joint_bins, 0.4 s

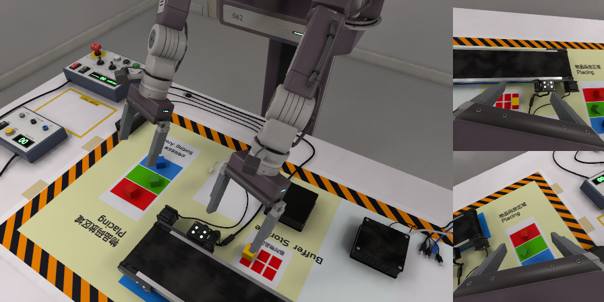R joints -12 61 80 136 -18 67, 622 -124 873, 46 -12 -88, -26 -97 0, 110. L joints 3 72 54 18 28 148, 685 185 875, 46 -12 -88, -25 -97 1, 110. Torso joints 702. Camera 992 347 1456, -59 -35 -73, -52 85 1

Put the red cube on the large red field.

done
